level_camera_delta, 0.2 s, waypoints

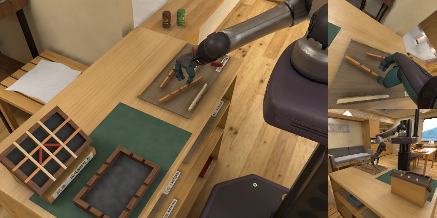R 81 752 860, 0 100 0, -64 1 77, 21, tips 16 29 124, 23 66 125, 6 65 125, -10 40 66, -21 39 59. Base. Camera 810, 0 73 69, 100 0 0

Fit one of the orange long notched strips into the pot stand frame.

R494504498501501500504t499497501i501502500m500502500r500500501l500500500 B500500500
